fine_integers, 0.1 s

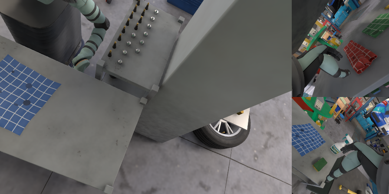R 404 23 1200, 0 0 -100, 100 0 0, 81, tips 13 -10 103, 18 89 104, 3 90 105. L 421 385 631, 30 3 -95, -95 -3 -30, 44, tips 13 -11 104, 17 -68 105, 4 -68 105. Camera 775 655 1765, -43 11 -90, -33 90 27
40411,2349,120000,-22210,-22195,67,8060,1259,-1034,10330,1784,8897,10428,338,8961,10529,42117,38512,63057,-20828,20097,-2858,4428,1309,-1114,10400,1730,-6811,10508,379,-6794,10534

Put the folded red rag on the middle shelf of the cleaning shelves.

40400,2340,119993,-22214,-22197,61,8060,1258,-1031,10331,1784,8896,10429,337,8960,10529,37703,39466,63771,-21003,20422,-2633,4423,1316,-1123,10402,1761,-6862,10483,381,-6865,10489
